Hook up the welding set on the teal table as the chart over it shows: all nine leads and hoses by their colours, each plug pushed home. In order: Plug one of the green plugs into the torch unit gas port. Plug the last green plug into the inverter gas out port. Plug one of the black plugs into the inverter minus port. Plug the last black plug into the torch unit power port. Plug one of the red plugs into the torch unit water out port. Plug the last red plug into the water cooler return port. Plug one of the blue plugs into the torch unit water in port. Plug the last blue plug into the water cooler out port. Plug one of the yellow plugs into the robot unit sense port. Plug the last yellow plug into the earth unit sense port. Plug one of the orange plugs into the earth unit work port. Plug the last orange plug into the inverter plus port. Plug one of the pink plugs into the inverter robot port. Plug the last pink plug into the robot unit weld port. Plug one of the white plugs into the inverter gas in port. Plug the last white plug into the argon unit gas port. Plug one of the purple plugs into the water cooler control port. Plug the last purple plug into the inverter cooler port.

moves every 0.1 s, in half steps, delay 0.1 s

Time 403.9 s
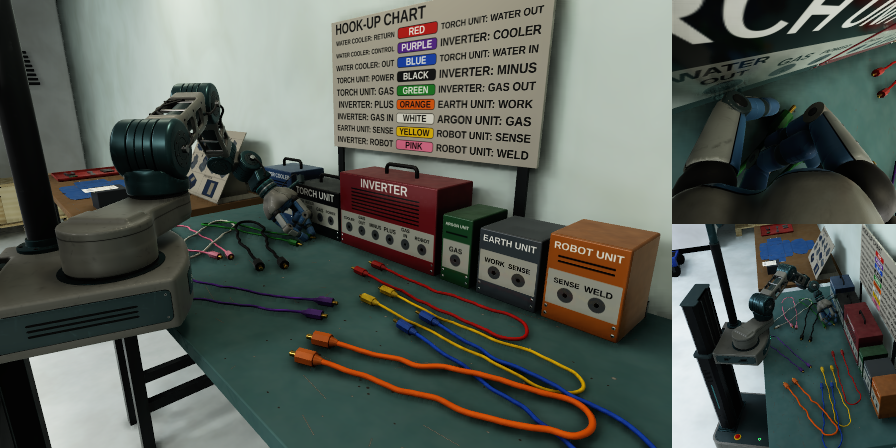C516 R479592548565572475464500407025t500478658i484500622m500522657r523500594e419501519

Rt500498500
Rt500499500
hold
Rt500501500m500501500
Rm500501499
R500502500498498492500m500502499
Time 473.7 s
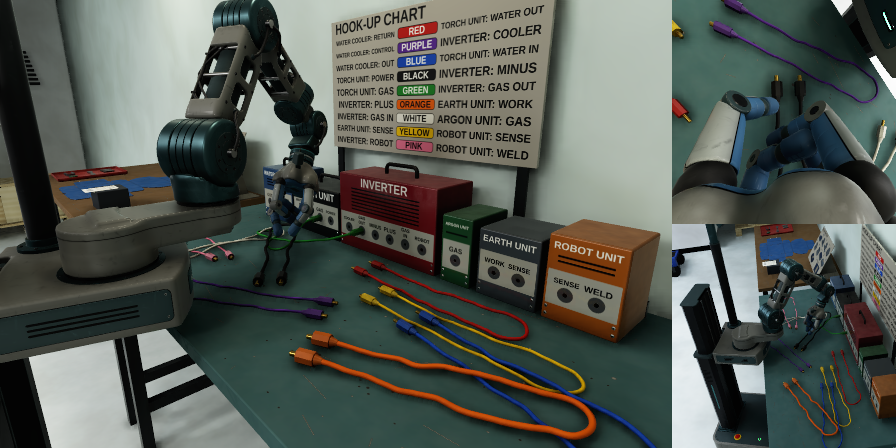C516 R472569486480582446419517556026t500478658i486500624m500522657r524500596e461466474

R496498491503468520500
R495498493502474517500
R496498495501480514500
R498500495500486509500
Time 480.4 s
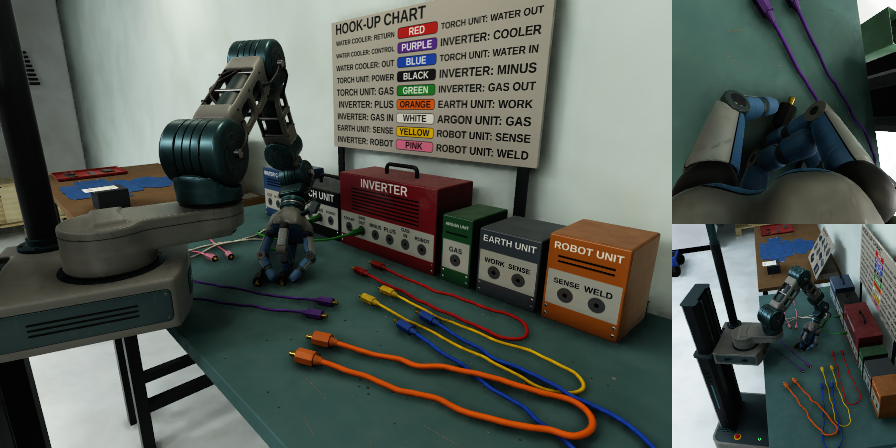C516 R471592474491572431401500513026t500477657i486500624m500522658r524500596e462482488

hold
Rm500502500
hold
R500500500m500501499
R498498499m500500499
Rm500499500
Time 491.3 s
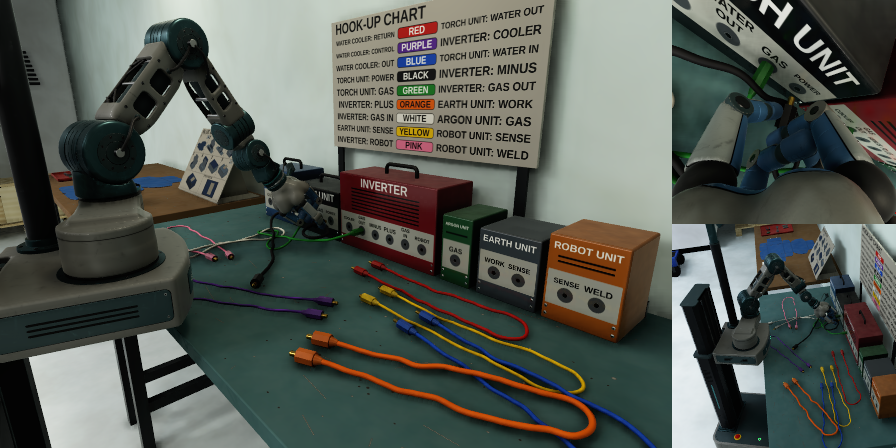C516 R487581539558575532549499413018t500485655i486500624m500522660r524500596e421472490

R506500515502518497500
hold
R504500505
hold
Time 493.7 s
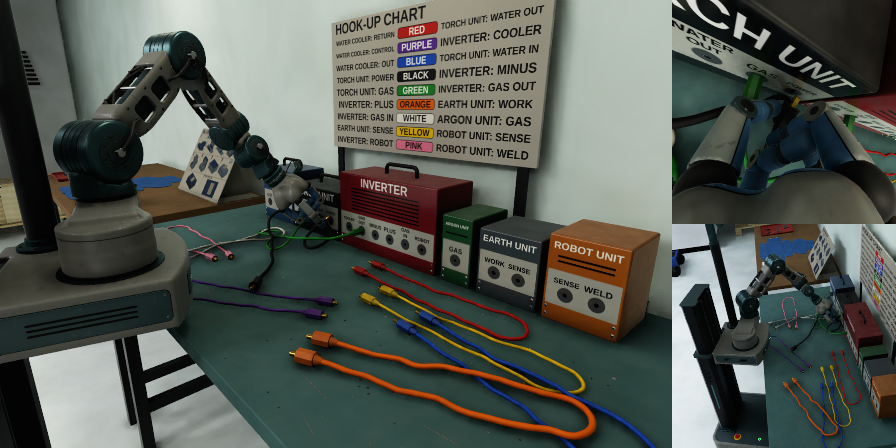C516 R487581541562577518530498404019t500483660i486500624m500520659r524500596e418477496

hold
hold
R505500512501496498500
R506500510501490498500
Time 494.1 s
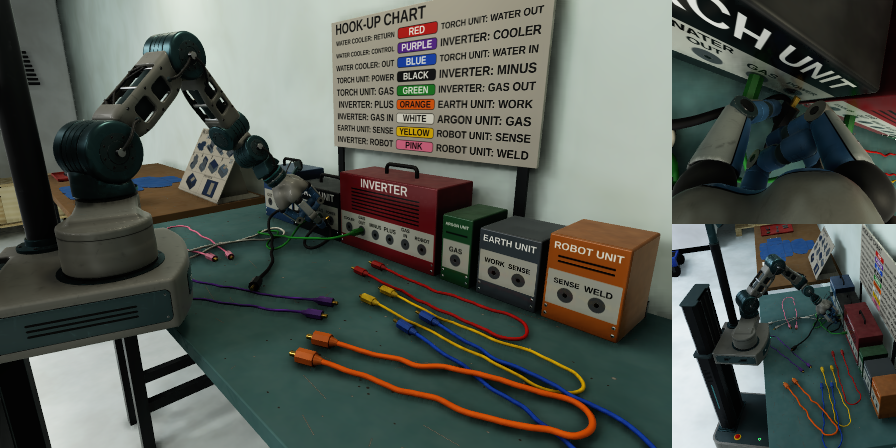C516 R487581541562577518530498405019t500483660i486500624m500520659r524500596e418477496

R506502510502486501500
R507502513502488501500t500503496
Rt500502496
R505500512501498498500t500501496m500490496
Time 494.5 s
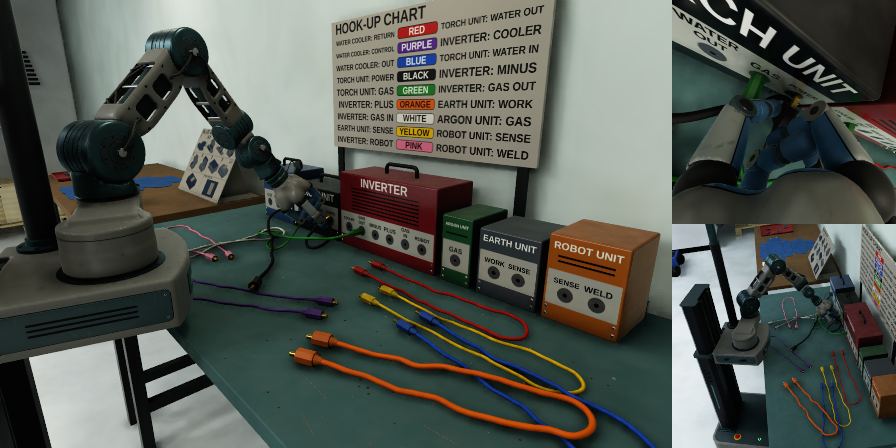C516 R488581542559577523538499408018t500484657i486500624m500521659r524500596e420475494

Rt500502497
Rt500501499
Rt500501502
hold
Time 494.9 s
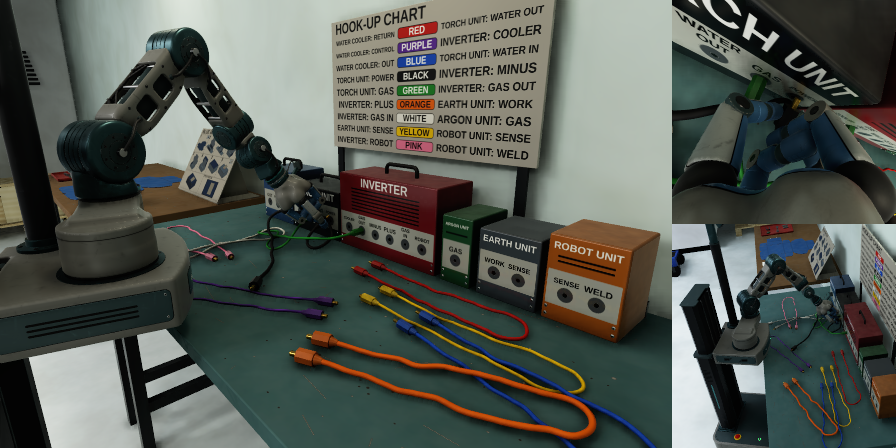C516 R488581542560577524539498408018t500485654i486500624m500522660r524500596e420475494

hold
R503500506
hold
R502500505502496501500
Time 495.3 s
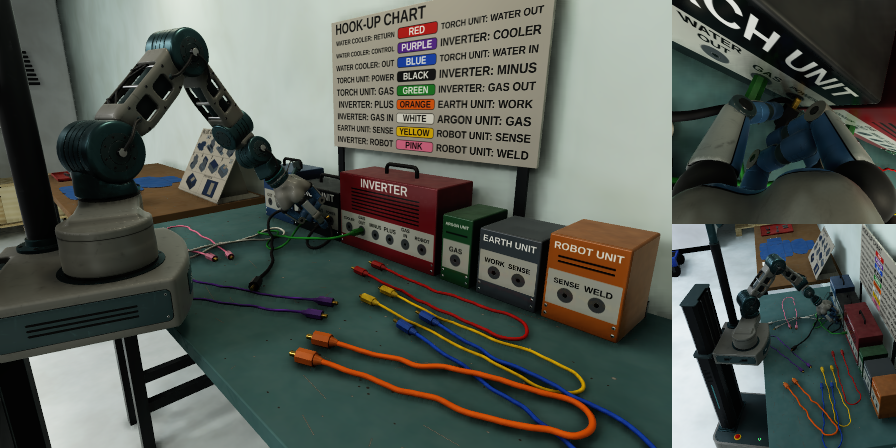C516 R488581542560577524539498408018t500486657i486500624m500523660r524500596e420475494

R499500502502488501500
R498500499502482501500
R497500496502476501500
R498498499502476501500
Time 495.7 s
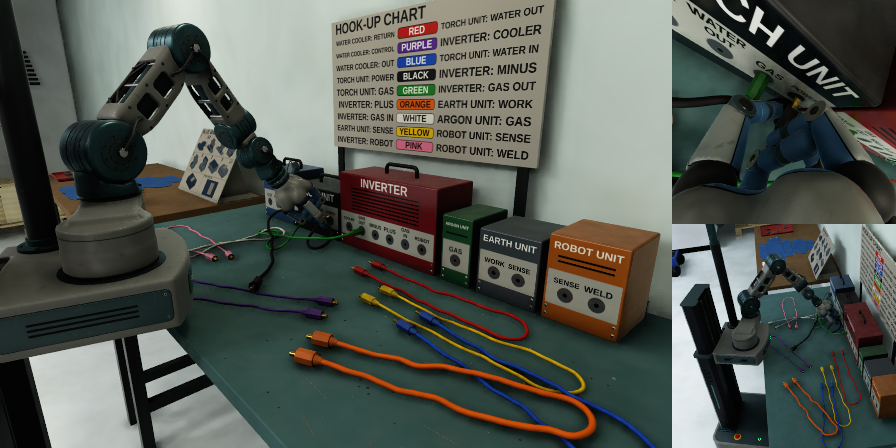C516 R488581542557577530547499412018t500485657i486500624m500522660r524500596e422474492

R502498501501478503500
R503500504501486503500
hold
R502500501500498500500
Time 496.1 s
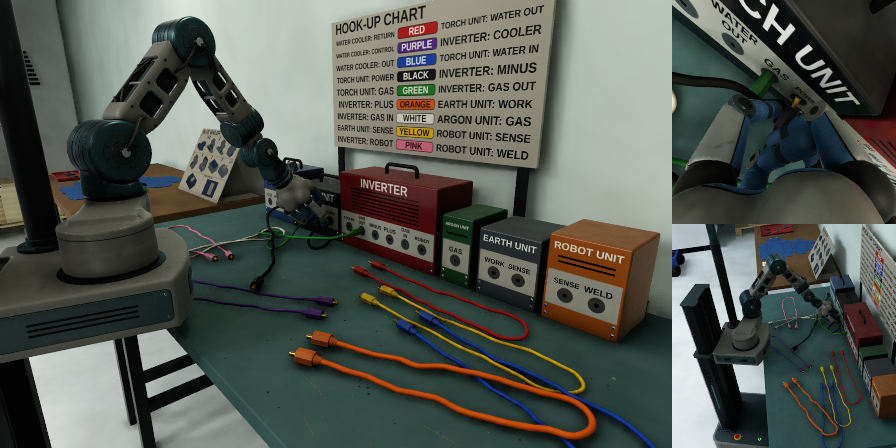C516 R488581542552577537558500419018t500484657i486500624m500521660r524500596e426471488

R502500501
hold
hold
hold
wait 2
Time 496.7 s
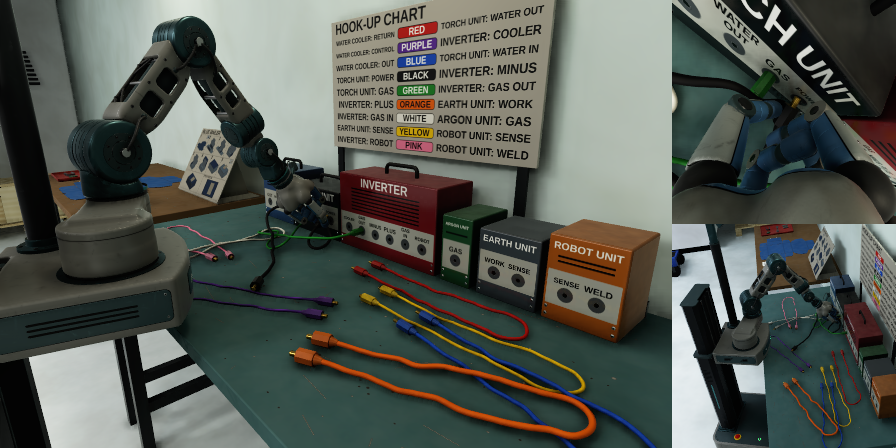C516 R488581542551577538559500419018t500484658i486500624m500521660r524500596e426471488

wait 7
R501502498
R500502496
R502502497
R504502500
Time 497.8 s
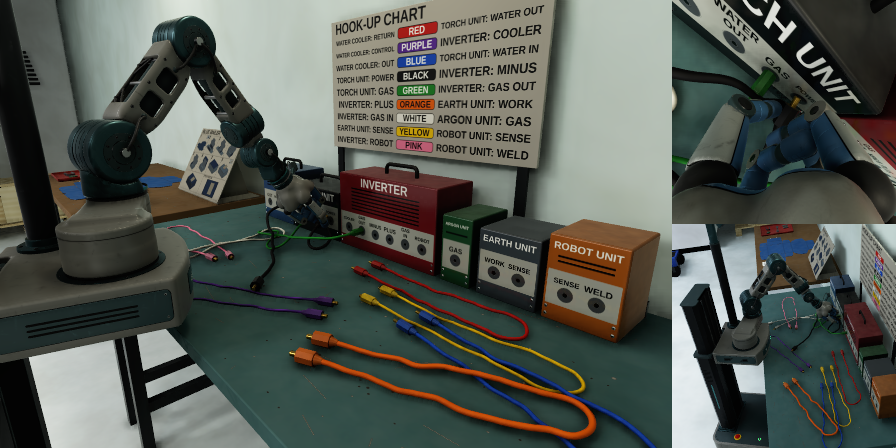C516 R488581542551577538559500419018t500483658i486500624m500521660r524500596e426471488

R507502504
R508502507
hold
hold
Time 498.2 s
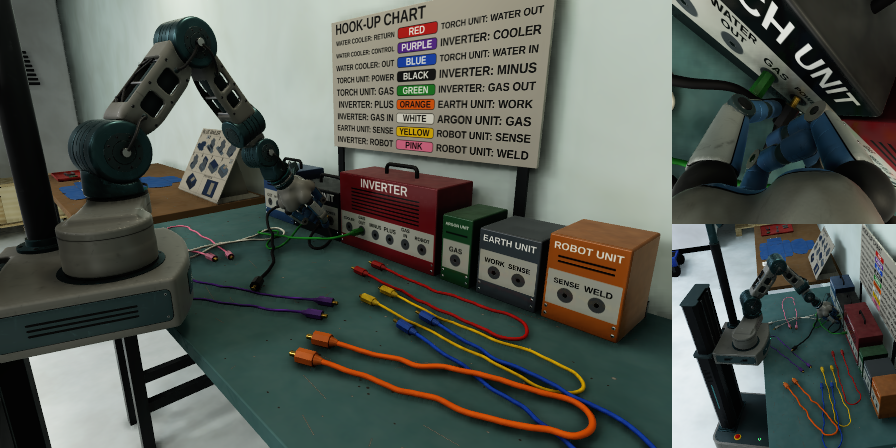C516 R489581542551577537559500419018t500483658i486500624m500520660r524500596e427472488

R505500503
hold
hold
hold
hold
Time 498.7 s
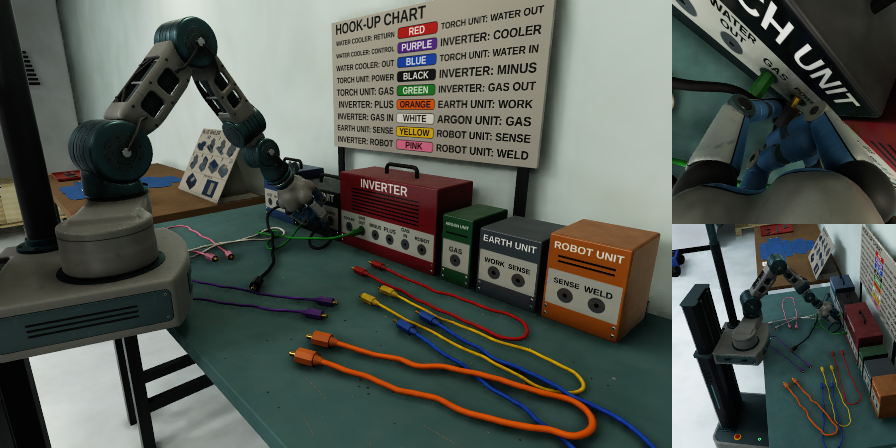C516 R489581542551577537559500419018t500483658i486500624m500520660r524500596e427472488

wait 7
R509500505
R512498507
R516498509
R518498512
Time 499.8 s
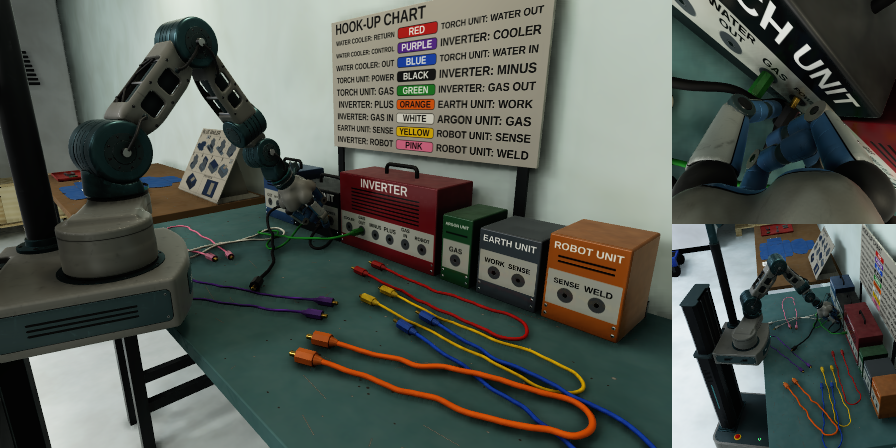C516 R489581542551578537559500419018t500483658i486500624m500520660r524500596e427472489

hold
hold
hold
hold
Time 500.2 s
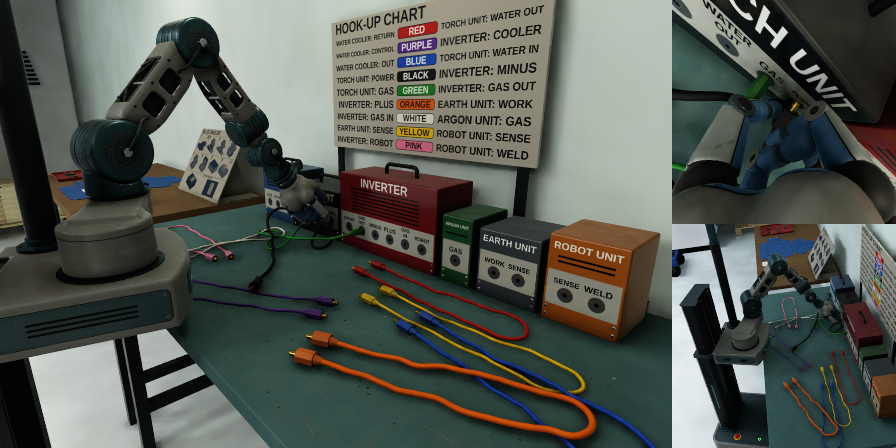C516 R490581543551578537559500419018t500484657i486500624m500521660r524500596e428472489

hold
hold
R506498506
R502498501
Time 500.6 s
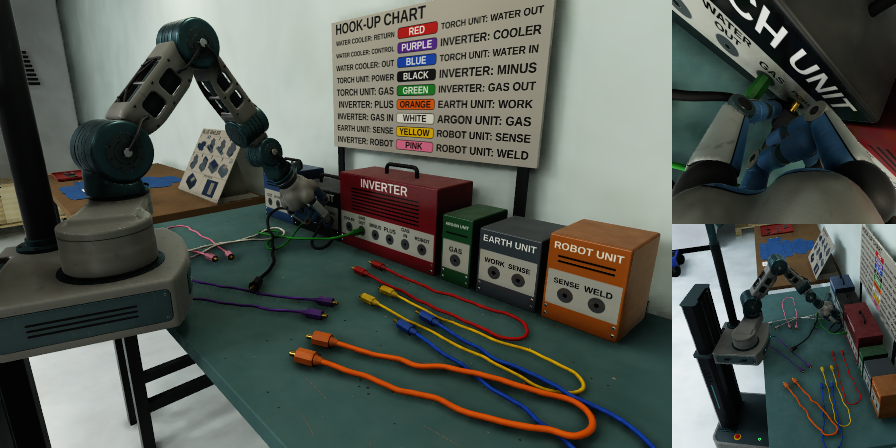C516 R490581543551578537559500419018t500484657i486500624m500520660r524500596e428472489

R498498499
R495500497
R491500495
R490500494
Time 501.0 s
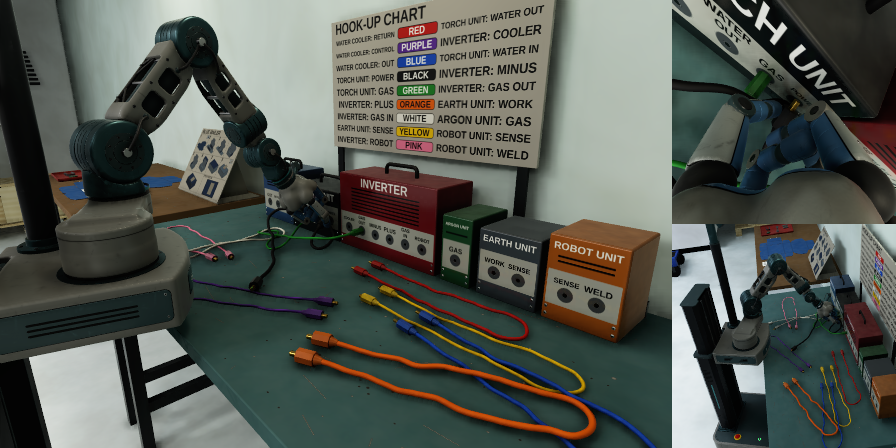C516 R489581542552577537559500419018t500483658i486500624m500520660r524500596e427471488

hold
hold
hold
hold
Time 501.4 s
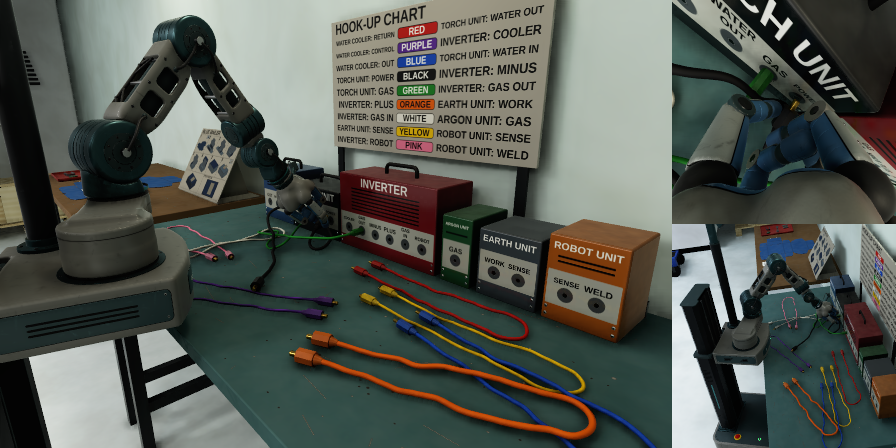C516 R488581541552577537559500419018t500483658i486500624m500520659r524500596e426471488

hold
R498506499498500503500
R500510500494500506500
R503508502494500506500
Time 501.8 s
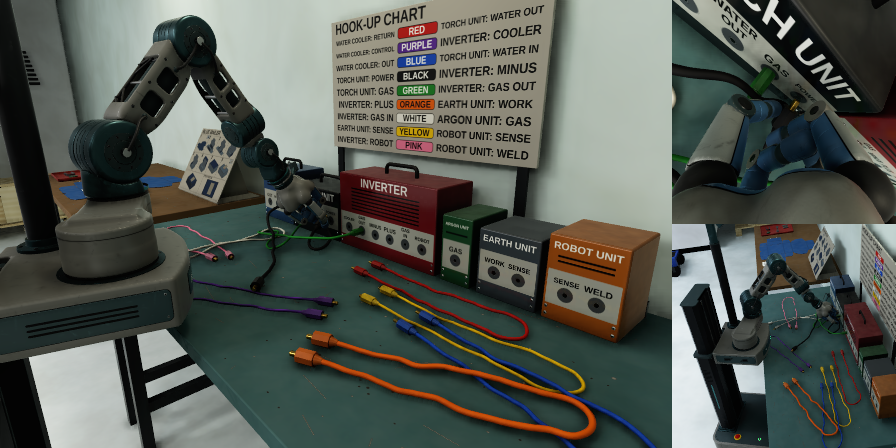C516 R488582541550579536559500419018t500483658i486500624m500520659r524500596e427471488

R507506504495500504500
hold
R503504502499502502500
R501502503
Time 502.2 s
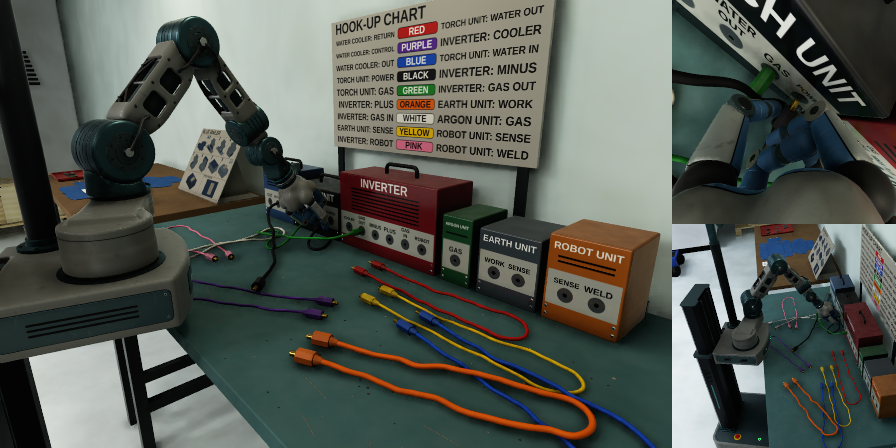C516 R489582541548581535559500419018t500483658i486500624m500520659r524500596e428471489

hold
hold
R504500505
R507500508
R510500510
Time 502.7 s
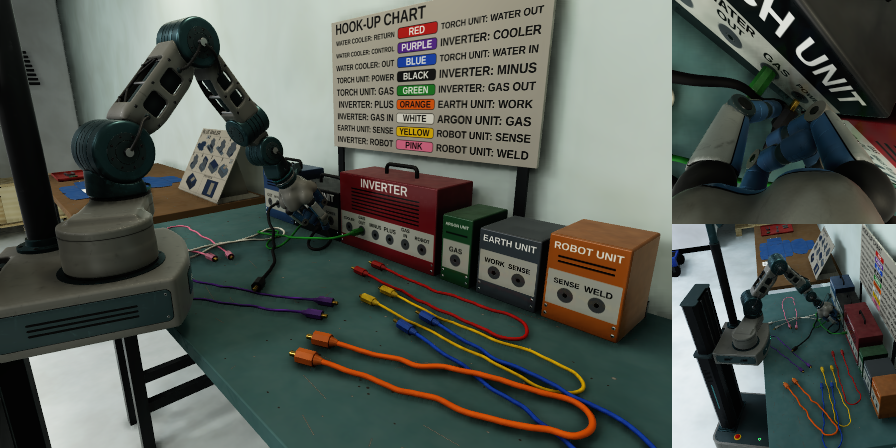C516 R489582541548581534558500419018t500483658i486500624m500520659r524500596e428471489

R512500511
hold
hold
hold
